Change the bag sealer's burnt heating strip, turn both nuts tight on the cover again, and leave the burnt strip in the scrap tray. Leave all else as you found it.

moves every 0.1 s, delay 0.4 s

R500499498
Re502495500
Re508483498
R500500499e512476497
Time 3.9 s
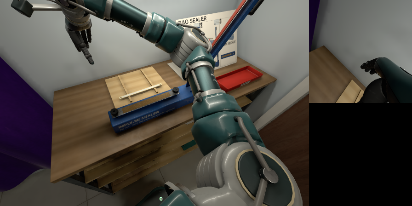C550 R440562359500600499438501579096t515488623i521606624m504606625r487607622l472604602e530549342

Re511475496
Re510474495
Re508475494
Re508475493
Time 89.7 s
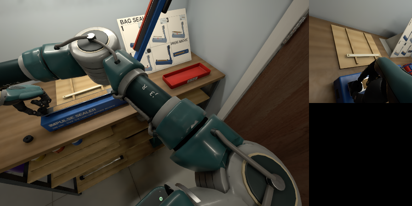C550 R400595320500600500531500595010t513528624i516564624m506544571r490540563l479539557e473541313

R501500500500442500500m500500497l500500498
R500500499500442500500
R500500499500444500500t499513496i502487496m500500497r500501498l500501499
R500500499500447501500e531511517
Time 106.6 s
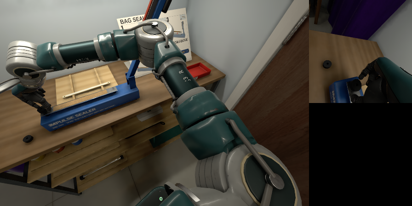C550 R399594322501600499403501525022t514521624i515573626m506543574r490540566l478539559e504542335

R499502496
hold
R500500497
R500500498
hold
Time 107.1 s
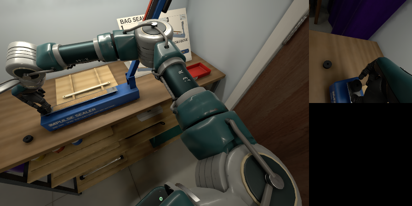C550 R399595321501600499403501525022t514521624i515573626m506543574r490540566l478539559e503542335

hold
Rt501505500i500494500
hold
Rt500504500i499494500
Rt500504500i500495500
hold
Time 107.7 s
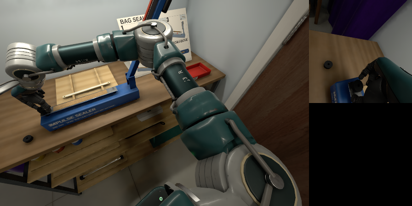C550 R399595321501600499403501525022t515521624i515573626m506543574r490540566l478539559e503542335

Rt500501500
Rt500504499i501492498m500500499
Rt501510497i502487496m500500497r500500497l501500497
Rt501514496i502483495
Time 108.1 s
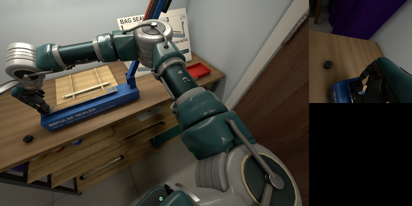C550 R399595321500600499403501525013t515527624i515566626m506543574r490540566l478539559e503542335

Rm500500497r500500497
Rt501514496i502484495m500500497r500500497l501500498
Rm500500497l501500498
Rm500500497r500500497l500500498
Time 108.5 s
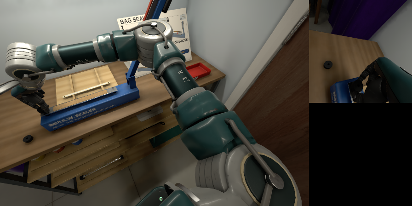C550 R399595321500600499403501525010t515528624i515564625m506544572r490540563l479539557e503542335

Rm500500497r500500497l500500498
hold
Rt501512497i503485496m500500497r500501498l500501498
R500499499
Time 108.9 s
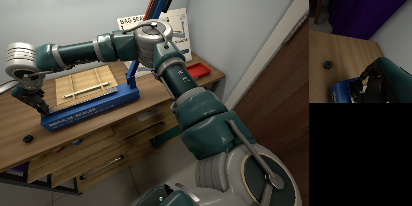C550 R399595321500600499403501525010t515529624i515564626m507544568r491540560l479539555e503542335

R500498499m500501498
Rt500511497i501486495m500501498r499501499l500501499
R501498498t501509498i501488496
Rt501508498i501490497r499501499l500501499
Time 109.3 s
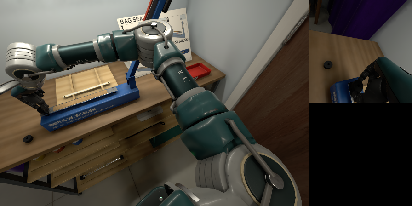C550 R399595321500600499403501525010t515529624i516564626m507544564r491540558l479540552e503542335

R500499499t501509498i502489497r500502499
Rt501511497i502486496
Rt501512497
R500498498
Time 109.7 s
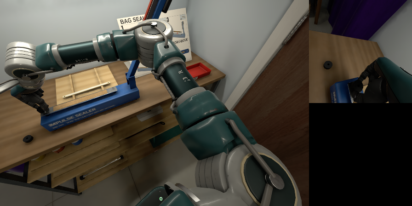C550 R399594321500600499403501525011t516528624i515564626m507545563r490541557l478541551e504542335

R500496498t500512497
R500491498
R499486498501501500500
R492485495501505500500
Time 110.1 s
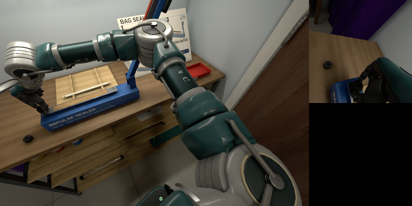C550 R399594321501600499403501525011t516528624i515564626m507545562r490543556l478542551e503542335

R482491490500510500500
R473500486500515500500t501511497i502488496
R469509486500520500500
R469518489500525500500
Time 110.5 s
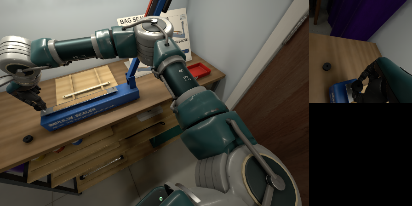C550 R397589320500600500404500528011t515528624i515564625m507545562r490543556l478542551e502539333

R471526494501529500500t502514496i502486496
R473532498501530500500t502517495i502483495
R474535500501529500500t502518495i503482494e460532469
R480535500501525500500i503482494e468541473
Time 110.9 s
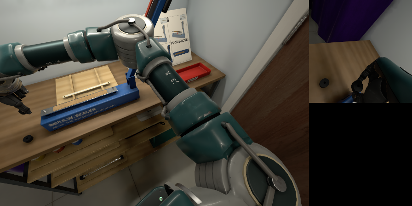C550 R384594315501600499418501558011t515528624i516564625m507545562r490543556l478542551e487538325

R488534500500519501500t501515496i502484495e477543480
R494528500500511501500t501514496i502485495
R499520500t501512497i502486496
R500510500501501500500i502487496
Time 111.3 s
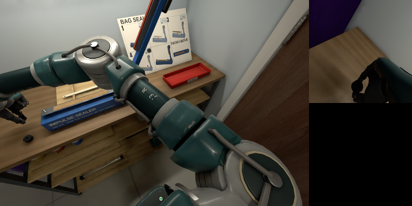C550 R375607315501600499444501583011t515528624i516564625m507545562r490543556l478542551e471550313

Rt501511497i502488496e499512498
hold
Rt501510498i502489497
Rt501514496i502487496
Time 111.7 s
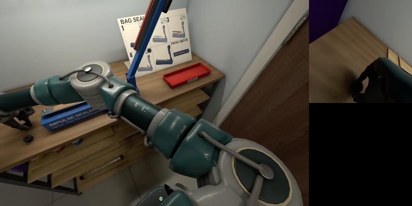C550 R374616316500600499452501588011t515528624i515564625m507545562r490543556l478542551e468558309

R501499499t502516495i502485495
Rt501512497i501488497
Rt500504499i500496499
Rt500499500i501500500
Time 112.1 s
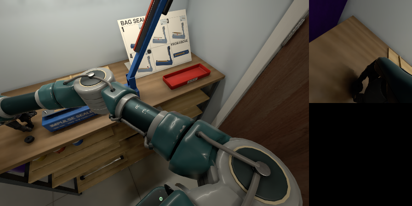C550 R374618316500600499452501588011t515528624i516564625m507545562r490543556l478542551e468562309

Rt500498500i501501500
Rt500498500i501501500
Rt500497500i500502500
Rt500497500i500503500
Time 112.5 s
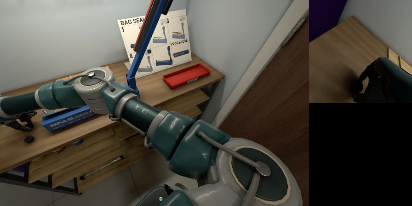C550 R374617316500600499452501588013t515527624i515565626m507545562r490543556l478542551e468561309

Ri500504500m500499502r500499502l500499501
Rt500499500i499503500m500499506r500500504l500498504
Rr500499503l500499503
R501498499m500500506r500498506l501499505
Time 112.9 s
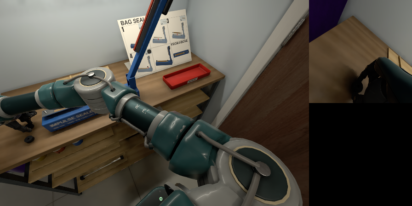C550 R374617316500600499452501588018t515523624i516568626m507545563r490543556l478542551e468561309

R501492499m500500506
R501484500m500500502r500499505l501499504
R500475500m500500502r500500502l500500502
R500470499m499500502r500500502l500500502
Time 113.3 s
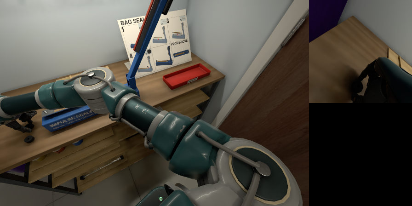C550 R374617315500600499452501588019t515523624i515570626m507543570r490541562l479540556e468561309

R501471499
R501477499
R501487500
hold
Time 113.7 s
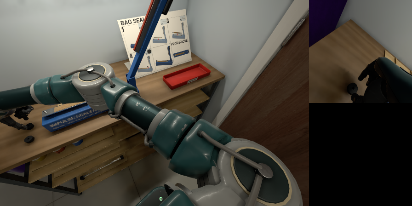C550 R374608316500600499452501588019t515523624i515570626m506543573r490540565l479539559e468556310

hold
hold
Rt500497501i500505501m500500505
Rt500486502i500516502m499504522
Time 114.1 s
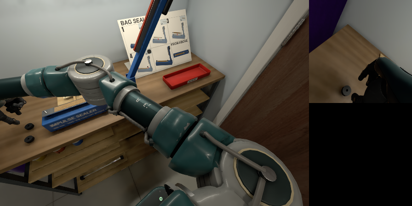C550 R374602316500600499452501588019t515523624i515570626m506543574r490540566l479539560e468553310

Rt500474501i503526500m499527543
Rt500471498i507527497m500552543
Rt500479497m501552525
Ri505509498m501536506
Rm501517500
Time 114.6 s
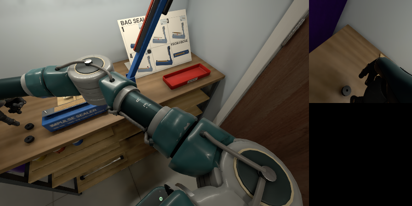C550 R374602316500600499452501588045t515508626i516588627m505549600r490540566l479539560e468553310

hold
R502498499t500502501i500494501m500496500
R509494500t500508501i500488501m500488500
R519488501t500511501i500488501m500488500
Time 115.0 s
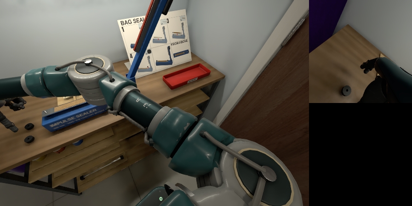C550 R374602316500600499452501588096t515488623i523606624m506604625r490540566l479539560e468553310

R532482504500501500500t500513501i500488500m500488500
R541479506500503500500i500488500m500488500
R546481510500503500500i500489500m500488500
R547485513501503500500t500504498i500488500m500488500e538495529
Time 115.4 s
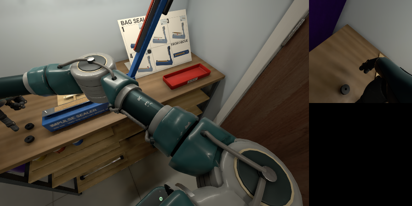C550 R379599316500600499452500588082t515496624i523593626m506594625r490540566l479539560e472551313

R550491518t500508499i500495500m500495500
R553496522t500511500i500496500m500495500
R555499525500499499500t500501500m500499500
R553502525500497499500t500504500i500495499m500495499r500500499l500500499
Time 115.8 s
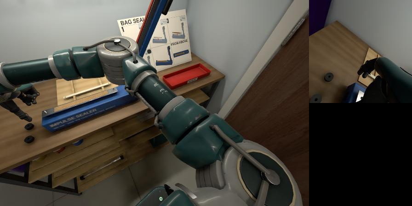C550 R395592320499600500456499590060t515504625i523580626m506580625r490540566l479539560e486547326

R545504521500497499500t500502500i500499500m500499500r499500500l501500500
R535506516500498500500t500505500r499500500
R522508510t500502500i500501500r500500501
R512510505t501509499i500496499m500496499r500500499l500500499
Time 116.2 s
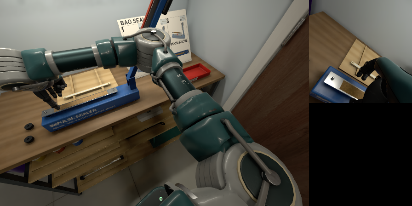C550 R417591331499600501455499589049t515511624i523575625m506576625r490540566l479539560e508547337

R505507501500499499500t500502500i501500500m500501500r501500500l499500500
Rt500501500m500501500l500500501
Rl500500501
Ri500501500
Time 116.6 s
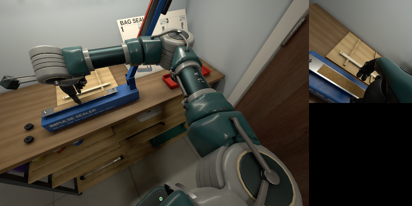C550 R428594336498600501453498588042t515517624i523574625m506574625r490540566l479539559e519549340

R499500499
R499503500r499500500
R500507500
R500509500
R500509500
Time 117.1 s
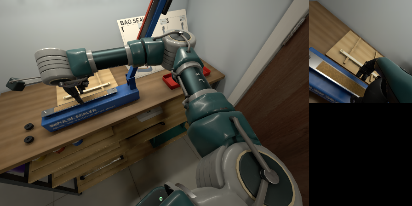C550 R428595336499600501452499588042t515518624i524575625m506575625r491540566l478539560e520550341

R500508499
R500507499
hold
R500501499
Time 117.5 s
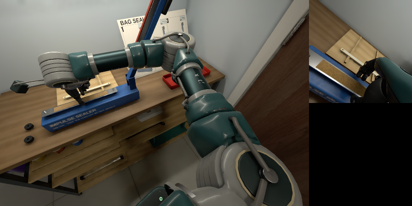C550 R428599337499600501452499588042t515518624i524575625m506575625r490540566l478539560e520551341

hold
Rt500505500i500495500m500495500
Rt500507500i500493500m500493500
Rt500505500i499498500m500498500r500500499l501500499
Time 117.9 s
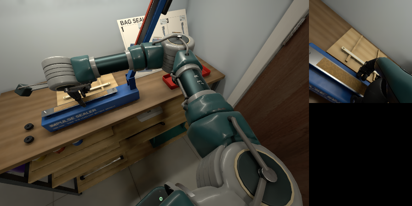C550 R428601337499600501452499588041t515518624i524575625m506575625r490540566l478539560e520552341

Rt499500500i500499500m500499500r501500500
Rt500499500i500498500m500498500
Rt500504499
Rt501509498i499495499m500496499r499500497l500500498
Rt501512497i499495498m500495498l500500497
Ri499495499r500500497
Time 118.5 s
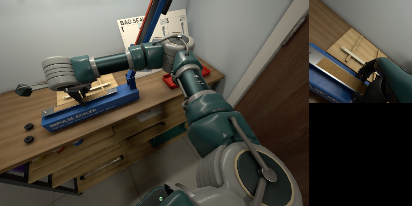C550 R428601337499600501452499588030t515523624i524569625m506569625r491540566l479539559e520552341

R499497499i500494499m500494498r500500497l501501497
R500495499t500510498
R500494499r500500497l501501498
R500493498m500495499r500501497l500500498
R500492498
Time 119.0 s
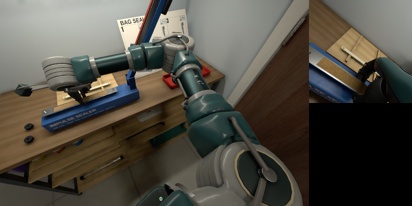C550 R428601337499600501452499588028t515525624i524568625m506568625r490540562l479539556e520552341

R500492499t501511498i499495499r500501498l500500498
R500492499
R499492499
R499492499r499501499l500501499
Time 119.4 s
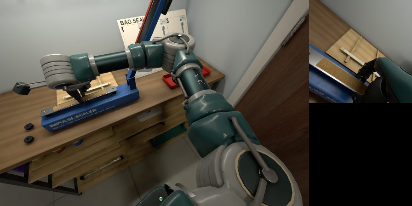C550 R428598337499600501452499588028t515525624i524568625m507568625r490540559l479540553e520551341

R500494499
hold
Rr500501499l500501499
R500499498
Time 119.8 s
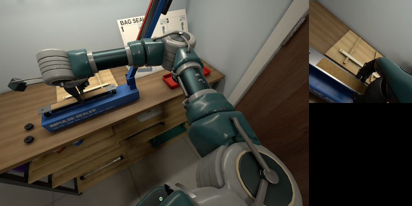C550 R428595337499600501452499588028t515525624i524568625m507568625r490541557l479540552e520550340

hold
R497497503
R494495511501499500500
R490494519501498500500
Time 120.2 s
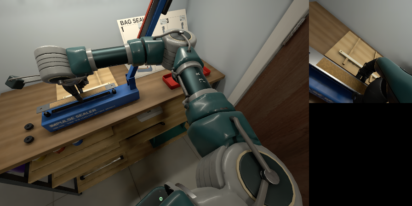C550 R428594337499600501452499588028t515525624i524568625m507568625r490542556l478542551e520549340

R486495526500496500500
R483501533500495500500
R481509538501495501500
R480516542
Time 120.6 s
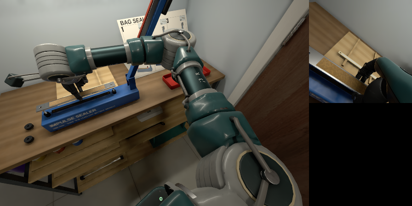C550 R427593340499600501451498587028t515525624i524568625m507568625r490542556l478542551e520549340

R480520546501501501500
R481521546501504501500
R483521543501506501500
R486519535501505501500
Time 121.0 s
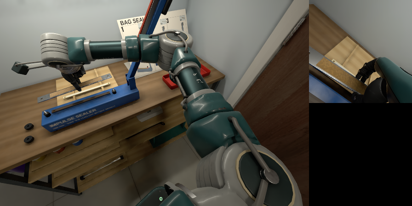C550 R419595355499600501446499584028t515525624i524568625m507568625r490542556l478542551e516551340

R490518526501503500500
R494515516501502500500
R497514506
R499509501
